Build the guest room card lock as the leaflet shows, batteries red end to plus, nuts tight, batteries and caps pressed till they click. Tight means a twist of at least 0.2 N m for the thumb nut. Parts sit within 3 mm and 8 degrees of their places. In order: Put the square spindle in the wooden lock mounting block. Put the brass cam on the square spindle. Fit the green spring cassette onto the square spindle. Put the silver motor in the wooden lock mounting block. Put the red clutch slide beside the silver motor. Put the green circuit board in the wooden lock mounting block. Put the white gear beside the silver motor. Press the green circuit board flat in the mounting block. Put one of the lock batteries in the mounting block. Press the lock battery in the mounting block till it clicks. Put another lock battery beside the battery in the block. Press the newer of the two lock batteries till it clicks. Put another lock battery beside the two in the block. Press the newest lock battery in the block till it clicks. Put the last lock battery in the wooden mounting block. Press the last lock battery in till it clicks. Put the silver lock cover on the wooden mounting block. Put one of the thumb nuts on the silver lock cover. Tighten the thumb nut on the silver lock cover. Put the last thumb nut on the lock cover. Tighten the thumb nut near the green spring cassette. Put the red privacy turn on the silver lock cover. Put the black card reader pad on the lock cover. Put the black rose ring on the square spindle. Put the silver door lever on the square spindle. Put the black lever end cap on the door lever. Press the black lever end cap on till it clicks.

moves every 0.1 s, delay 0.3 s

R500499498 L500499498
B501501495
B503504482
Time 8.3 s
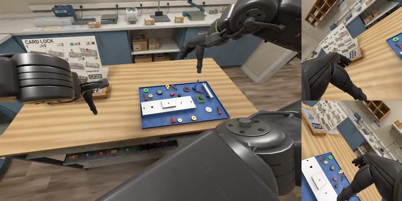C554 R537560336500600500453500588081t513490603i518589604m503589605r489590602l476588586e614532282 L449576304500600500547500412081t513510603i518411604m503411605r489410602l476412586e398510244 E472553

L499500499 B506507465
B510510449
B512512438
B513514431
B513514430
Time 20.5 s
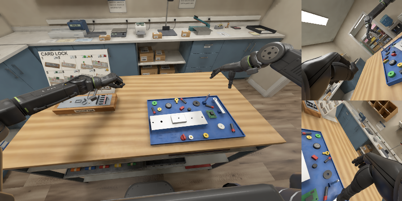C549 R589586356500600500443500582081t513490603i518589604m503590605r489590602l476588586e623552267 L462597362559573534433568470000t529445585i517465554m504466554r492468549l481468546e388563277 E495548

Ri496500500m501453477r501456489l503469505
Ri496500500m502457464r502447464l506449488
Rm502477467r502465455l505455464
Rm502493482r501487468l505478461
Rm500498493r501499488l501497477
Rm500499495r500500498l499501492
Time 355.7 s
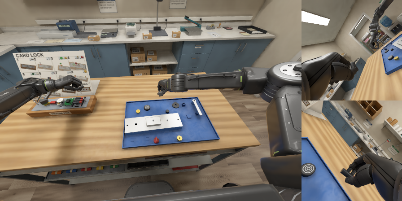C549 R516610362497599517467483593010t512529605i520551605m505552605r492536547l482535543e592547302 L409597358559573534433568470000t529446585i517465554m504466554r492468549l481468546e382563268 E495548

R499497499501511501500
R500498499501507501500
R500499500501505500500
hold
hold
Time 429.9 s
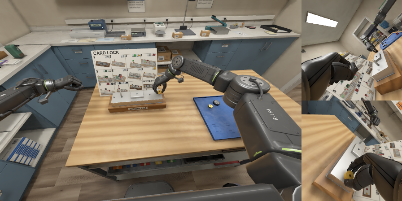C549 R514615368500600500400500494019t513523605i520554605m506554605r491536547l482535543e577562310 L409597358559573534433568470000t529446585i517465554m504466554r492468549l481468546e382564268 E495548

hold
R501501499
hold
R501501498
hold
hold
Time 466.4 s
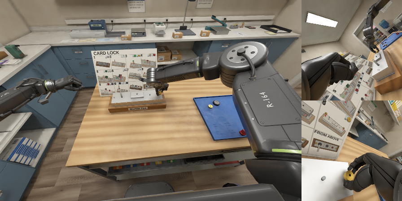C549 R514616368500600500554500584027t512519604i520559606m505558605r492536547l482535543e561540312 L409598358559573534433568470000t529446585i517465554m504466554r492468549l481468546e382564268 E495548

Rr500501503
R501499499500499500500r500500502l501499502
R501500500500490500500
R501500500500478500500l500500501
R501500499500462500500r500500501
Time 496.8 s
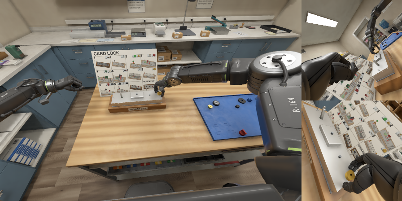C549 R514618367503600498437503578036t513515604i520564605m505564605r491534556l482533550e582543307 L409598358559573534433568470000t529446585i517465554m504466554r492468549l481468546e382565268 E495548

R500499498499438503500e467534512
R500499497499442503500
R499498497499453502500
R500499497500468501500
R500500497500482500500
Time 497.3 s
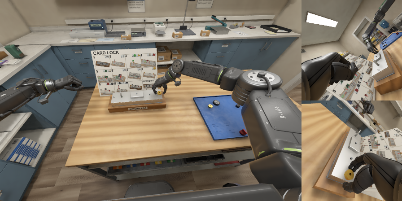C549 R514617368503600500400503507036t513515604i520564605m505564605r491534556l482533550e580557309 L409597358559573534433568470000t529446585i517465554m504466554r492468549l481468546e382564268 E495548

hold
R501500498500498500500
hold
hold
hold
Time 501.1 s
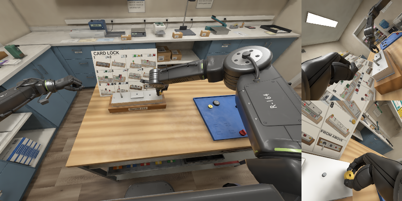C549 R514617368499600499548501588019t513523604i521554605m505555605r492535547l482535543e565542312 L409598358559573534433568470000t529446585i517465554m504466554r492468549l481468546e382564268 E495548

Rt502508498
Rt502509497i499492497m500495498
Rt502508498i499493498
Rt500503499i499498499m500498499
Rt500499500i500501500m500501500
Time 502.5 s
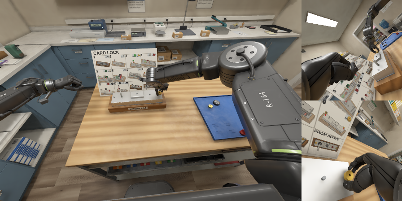C549 R514616368500600499555500584032t513518604i520562605m505562605r492536548l482535544e561540312 L409597358559573534433568470000t529446585i517465554m504466554r492468549l481468546e382564268 E495548

R502500499500499500500
R502500499500490500500r500500502l500500503
R501499499500478500500l500500501
R501499499500463501500l500500502
R502500499500451501500e535496492
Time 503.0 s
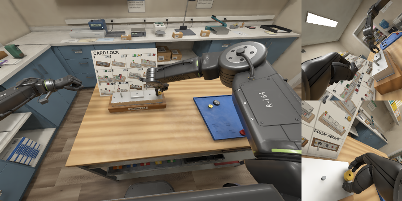C549 R514616368500600499554500584036t513515604i520564605m505563605r492534554l482533548e561540312 L409597358559573534433568470000t529446585i517465554m504466554r492468549l481468546e382564268 E495548

R502500499500444501500e540500491
R502500498500441501500e541508490
R501500498500440501500
R501500498500439501500
R502499500500441501500
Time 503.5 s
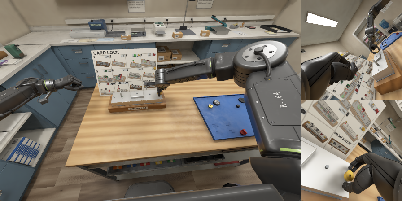C549 R514617368501600499508501600036t513515604i520564605m505563605r492534555l482533550e572539310 L409597358559573534433568470000t529446585i517465554m504466554r492468549l481468546e382564268 E495548

R502498501501443501500
R502498502501443502500
R501499501500442502500e499545504
R501499499500440502500e484543509
R499499498499439503500e468535512
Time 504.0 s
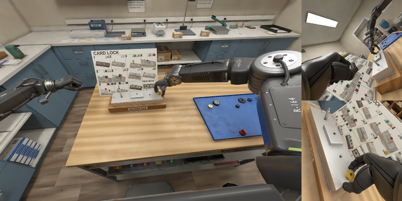C549 R514617368503600498432503573036t513515604i520564605m505563605r492534555l482533550e583544307 L409597358559573534433568470000t529446585i517465554m504466554r492468549l481468546e382564268 E495548

R499498497500447503500e463525513
R499498497500458502500
R500498497500474501500
R501499498500486500500
R501499498
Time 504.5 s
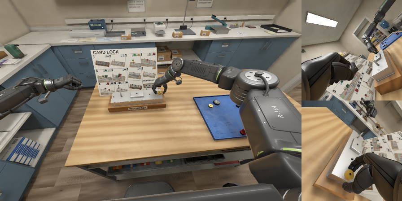C549 R514616368502600500400502501036t513515604i520564605m505563605r492534555l482533550e577558310 L409596358559573534433568470000t529446585i517465554m504466554r492468549l481468546e382564268 E495548

hold
hold
Rt500501500i500499500m500499500
Rt500504500i500495500m500495500
Ri500495500
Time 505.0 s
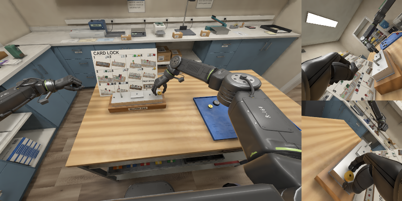C549 R514617368501600500403501477036t513515604i520564605m505563605r492534555l482533550e571561311 L409598358559573534433568470000t529446585i517465554m504466554r492468549l481468546e382564268 E495548

Rt500504500i500495500m500495500
Rt500503500i500495500m500495500
Rt500503500i500495500m500495500
Rt500503500i500494500m500495500
Rt500503501i500496500m500501500
Rt500501500i500498499m500498499
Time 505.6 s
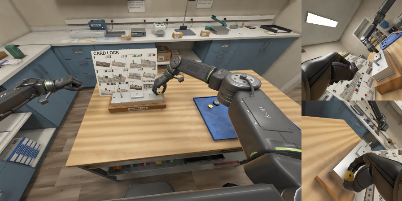C549 R514617368501600500403501478024t513520604i520556605m505556605r492534555l482533550e571561311 L409598358559573534433568470000t529446585i517465554m504466554r492468549l481468546e382564268 E495548

Rt501513497i499493498m499493497r500500498l500500498
Rt502521493i498489496m499489495l501500498
R502499499500505500500t501519494r500500497
R502499499500512500500t501520494i498488496m500488496l501500498
R502499499500521500500t501521493i498488496r500500498
R502499500501529500500t502524491i498486496m500486495r500500498l500500498
R502499500501534501500t502527489i497485495m499485493r500500498l500500498e526488492
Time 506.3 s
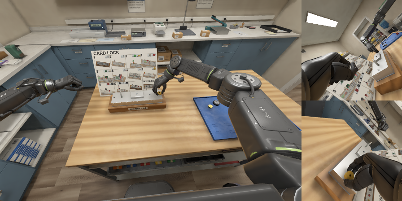C549 R514617368501600500402501478018t514523604i520553605m505554605r492534553l483533548e571561311 L409598358559573534433568470000t529446585i517465554m504466554r492468549l481468546e382564268 E495548

R502499500501537500500m499484493r500500498e523483492 Le502500502
R502499500500538501500r500500498l500500498e518479493 Le502500502
R502500500500538501500i497485494r500500498e512475495
R502499500500538501500
R503499499501537500500
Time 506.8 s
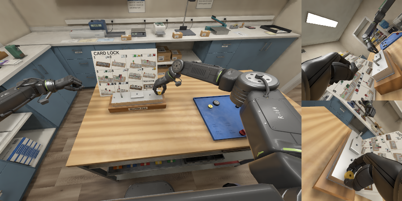C549 R514617368502600500401502516017t514524604i520553606m505554605r492534550l482533546e581558309 L409598358559573534433568470000t529446585i517465554m504466554r492468549l481468546e382564268 E495548

R503499499501532500500r500501499l500501499
R503499499501525501500e496482500
R503499500500516501500e498494500
hold
Rt500527489r499501499l500501499
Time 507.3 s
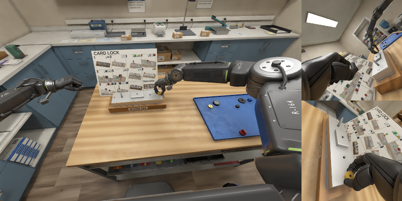C549 R514617368502600499422502563017t514524604i520553606m505554605r492534548l482533544e584545307 L409598358559573534433568470000t529446585i517465554m504466554r492468549l481468546e382564268 E495548

hold
hold
R503499499500504499500
R503499499500509500500e498500501
R503499500500514500500e499502501
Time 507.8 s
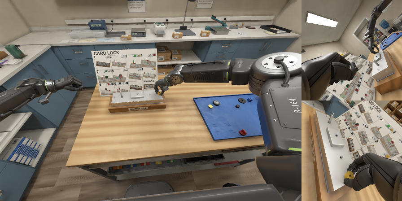C549 R514617368500600499432501573017t514523604i520552605m505554605r491535547l482535543e583544307 L409598358559573534433568470000t529446585i517465554m504466554r492468549l481468546e382564268 E495548

R502499500501518500500e498503501
R503499500501520500500e496501502
R503499500501520500500
R503499500500517500500
R503499499500513500500
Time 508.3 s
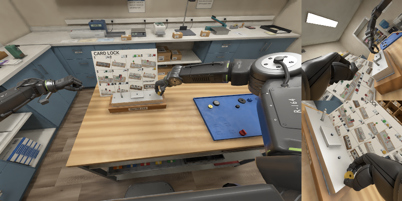C549 R514617368500600499443501582017t514523604i520552605m505554605r491535547l482535543e583544307 L409598358559573534433568470000t529446585i517465554m504466554r492468549l481468546e382564268 E495548

hold
hold
hold
hold
R503499499500504499500t499526489r500501500
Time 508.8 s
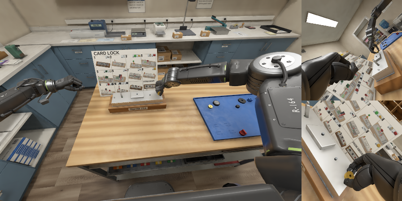C549 R514617368500600499460501592017t514523604i520552605m505554606r491535547l482535543e582544307 L409598358559573534433568470000t529446585i517465554m504466554r492468549l481468546e382564268 E495548

R503499499500508499500
R503499499500512500500
R504499500500515500500
R504499499500517500500
R504499499500517500500
R504499499501514499500e490498503
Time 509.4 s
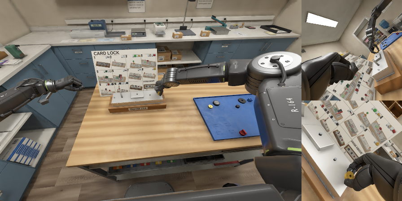C549 R514617368500600499467501594017t513523604i520552605m505554606r491536547l482535543e581544308 L409598358559573534433568470000t529446585i517465554m504466554r492468549l481468546e382564268 E495548

R504499499501511499500
hold
R504499498500504500500
hold
hold
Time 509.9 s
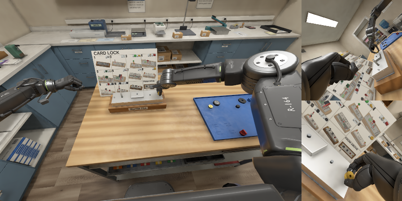C549 R514617368500600500486501599017t513523604i520552605m505554606r491536547l482535543e579543309 L409598358559573534433568470000t529446585i517465554m504466554r492468549l481468546e382564268 E495548

hold
R504499499500503500500
R504499499500507500500
R504499499500512500500
R503499498500515499500
R503499499500517499500
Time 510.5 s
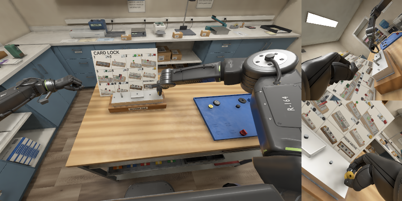C549 R514617368500600500490500599017t513524604i520552605m505554606r491536547l482535543e578543309 L409598357559573534433568470000t529446585i517465554m504466554r492468549l481468546e382564267 E495548

R503499499500517499500
R504499498500515500500
R504499498500511500500
R504499498500507500500
hold
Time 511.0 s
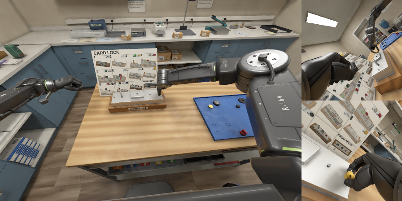C549 R514617368500600499509501600017t512523604i520552605m505554606r491536547l482535543e575544310 L409597358559573534433568470000t529446585i517465554m504466554r492468549l481468546e382564267 E495548

hold
hold
R504499498500504500500e494498501
R504499497500507500500
R504499497500512500500
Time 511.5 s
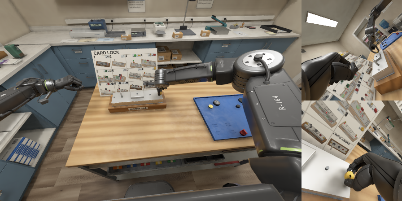C549 R514617368500600500519501598017t512523604i520552605m505554606r491536547l482535543e573544310 L409597357559573534433568470000t529446585i517465554m504466554r492468549l481468546e382564267 E495548

R503499497500515500500
R503499497500517499500
R503499497500517499500
R503499497500514499500e485500503
R504499497500511500500e488497502
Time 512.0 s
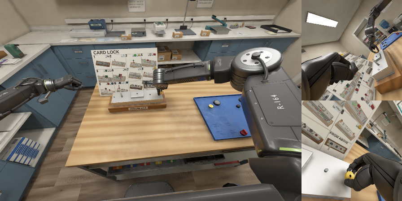C549 R514616368499600500527501596017t512523604i520552605m505554606r491536547l482535543e571543311 L409597357559573534433568470000t529446585i517465554m504466554r492468549l481468546e382564267 E495548

R504499496e492496501
hold
hold
hold
Rt500520493i498489496m500487494
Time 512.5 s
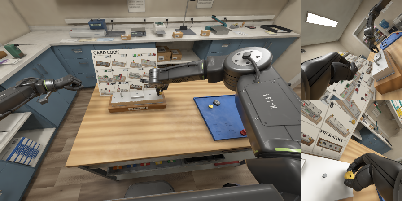C549 R514617368500600500546500589017t513524604i520552605m505554606r491536547l482535543e566543312 L409597357559573534433568470000t529446585i517465554m504466554r492468549l481468546e382564267 E495548

Rt500507498i499496499m500495498
Rt500499500i500501500m500501500
Rt499499500
Rt499498500i499501500m500501500
R502500498t499498500i499501500m500502500
Rt500495500i499505499m500505499r500499501l500500501
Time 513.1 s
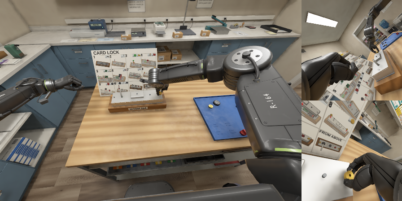C549 R514616367500600500547500588021t514522604i521555606m505556606r491536547l482535543e565542312 L409597357559573534433568470000t529446585i517465554m504466554r492468549l481468546e382564267 E495548

Rt500493500i499508499m500507499r500499504
Rt500495500i499508499r500499503l500499503
Ri500504500r500499506l501497504
Ri500501500r500499504l501498505
R502499499i500499500r500499504
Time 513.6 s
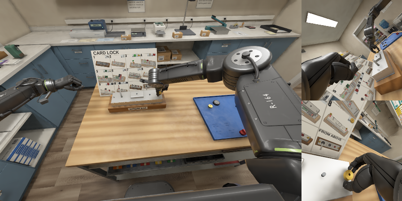C549 R514617367500600500547500588033t513516604i520562605m505562605r492535549l482535543e565542312 L409597358559573534433568470000t529446585i517465554m504466554r492468549l481468546e382564268 E495548

R503500499500499500500r500500502l500500502
R503500499500490500500l500500501
R502500499500479500500l500500501
R501499499500465500500
R501499499500455500500e531497492
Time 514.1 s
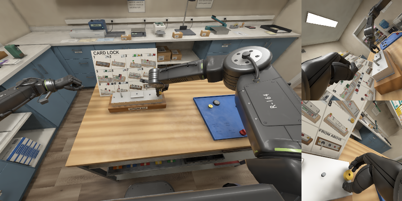C549 R515617367500600500546500589037t513515604i520564605m505564605r492534555l482532549e565542312 L409597358559573534433568470000t529446585i517465554m504466554r492468549l481468546e382564268 E495548

R501499499500449500500e532497490
R501499498500446501500e530498490
R501499498499445501500e526500491
R501499498499445501500e520502493
R501499499500446501500
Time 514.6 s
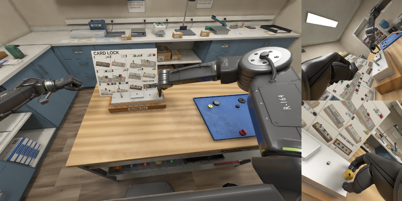C549 R514617368501600499495501600037t513515604i520564605m505564605r492534555l482532550e575542310 L409597358559573534433568470000t529446585i517465554m504466554r492468549l481468546e382564268 E495548

R501498500501447502500
R501497501501447502500
R501498500501447502500
R501499499500454502500
R501500499500464502500
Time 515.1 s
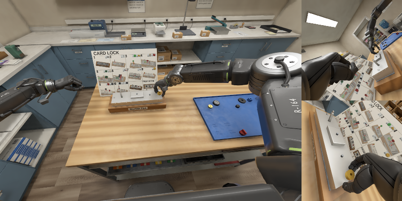C549 R514617367502600498428503569037t513515604i520564605m505564605r492534555l482532550e583544307 L409598358559573534433568470000t529446585i517465554m504466554r492468549l481468546e382564268 E495548

R501500499500478502500
hold
hold
R501499498500499500500
hold
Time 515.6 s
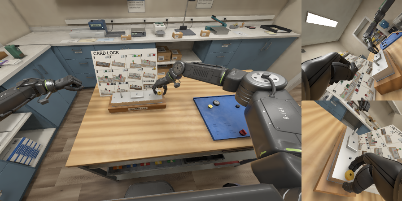C549 R515617367501600499403501524037t513515604i520564605m505564605r492534555l482532550e583557308 L409598358559573534433568470000t529446585i517465554m504466554r492468549l481468546e382564268 E495548

hold
Rt500505500i500496500m500495500
hold
Ri500496500m500495500
Rt500503500i500496500m500495500
Rt500503500i500496500m500495500
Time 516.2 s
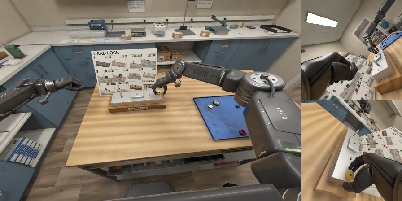C549 R515617367501600499402501521035t513516604i520563605m505563605r492534555l482532550e583558308 L409598358559573534433568470000t529446585i517465554m504466554r492468549l481468546e382564268 E495548

Rt500503500i500496500m500501500
Rt500503500i500496500m500501499
Rt500503500i500496500
Rt500504500i500501500
hold
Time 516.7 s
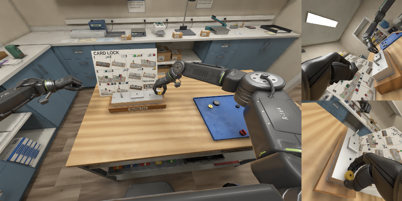C549 R515617367501600499402501521024t513521604i520557605m505558606r492534555l482532550e583558308 L409598358559573534433568470000t529446585i517465554m504466554r492468549l481468546e382564268 E495548

R501500499500502500500t500504499i499496499m500498500
R501500499500505500500t501513496i499489497m500493498r500500498l500501499
R501499499500510500500t502519493i499486496m500490496l501500498
R502499499500515500500m500491497r500500497l501500498e505488499
R502499500500518500500m499491497l501500498
R502499500501520500500r500500498l500500498
R501498500501519500500t503520492i497487496m499490496r500500498l500500498
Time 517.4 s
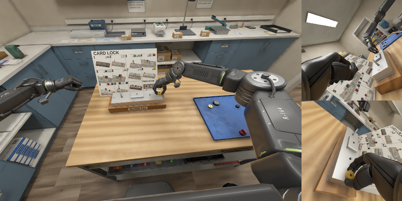C549 R515617367501600499403501525019t513525604i521555605m505558604r492534554l482533549e583557308 L409598358559573534433568470000t529446585i517465554m504466554r492468549l481468546e382564268 E495548

R501498500501515500500t504523490i496485495m500489496r500500498l500500498
R501499500500511500500t504526489i496484495m500488496r500500498
Rt503523490i497485495m500490496r500500498l500501498
Rt503526489i497483494m500489496r500501498
hold
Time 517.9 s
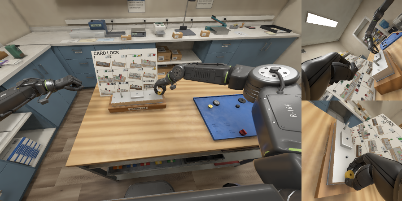C549 R515617368501600499412501547018t512526604i521555605m505557604r492534551l483533546e585551307 L409597358559573534433568470000t529446585i517465554m504466554r492468549l481468546e382564268 E495548

Rr500501499l500501499
Rr500501499
hold
R502499500500503500500
R502499500500508500500
R502499500500513500500
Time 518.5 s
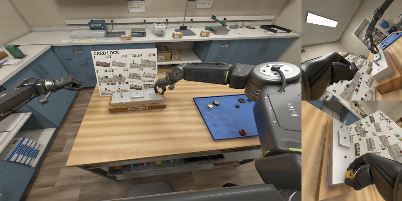C549 R514617368501600499415501553018t513526604i520555605m505556604r492535548l482534543e585550307 L409598358559573534433568470000t529446585i517465554m504466554r492468549l481468546e382564268 E495548

R502499500501517500500
R502499500501519500500e492480501
R502498500501520500500e493483501
R502498500500517500500e495490501
R503499500500513500500e497497501
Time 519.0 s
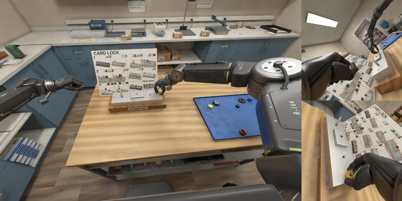C549 R515617368501600499424501565018t513526604i520555605m505556604r492535548l482535543e585547307 L409598358559573534433568470000t529446585i517465554m504466554r492468549l481468546e382564268 E495548

R503499500500508500500e499501500
hold
hold
hold
hold
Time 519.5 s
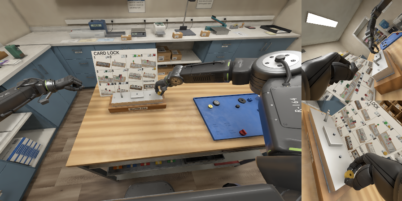C549 R515617368500600499438501578018t513526604i520555605m505556605r492535548l482535543e583543307 L409598358559573534433568470000t529446585i517465554m504466554r492468549l481468546e382564268 E495548

hold
R502499501500501500500
R502499501500504500500
R502499501500508500500
R501499501501513500500
R501499501501517500500
R501499501501520499500
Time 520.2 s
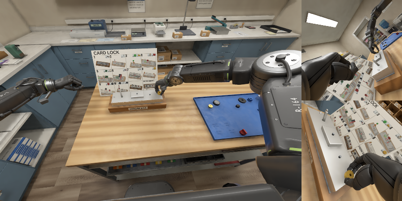C549 R515617368500600499440501580018t513525604i520555605m505556604r492535548l482535543e583542307 L409597358559573534433568470000t529446585i517465554m504466554r492468549l481468546e382564268 E495548

R501500501500520500500
R502500501500517500500
R502500501500513500500
Re494498502
hold
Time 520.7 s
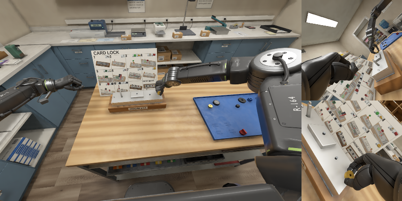C549 R514617368500600499461501592018t513525604i520554605m505556604r492535548l482535543e581542308 L409597358559573534433568470000t529446585i517465554m504466554r492468549l481468546e382564268 E495548

R502500501500502499500
hold
hold
hold
R502500501501504500500
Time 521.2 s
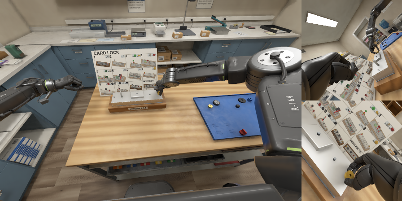C549 R514617368500600499469501595018t513525604i520554605m505556604r492535548l482535543e580541308 L409597358559573534433568470000t529446585i517465554m504466554r492468549l481468546e382564269 E495548

R502500501501508500500
R502499501500514500500
R502499501500517500500
R502499501500520500500
R502500501500520500500
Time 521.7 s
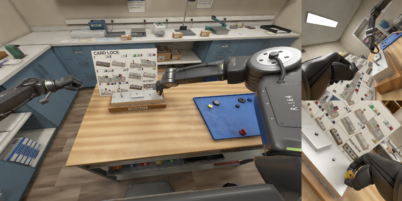C549 R514617368500600500474500597018t512525604i520554605m505556604r492535548l482535543e579541309 L409597358559573534433568470000t529446585i517465554m504466554r492468549l481468546e382564269 E495548

R503500501500517500500
R503499501500513499500
R504499500501508499500
hold
hold
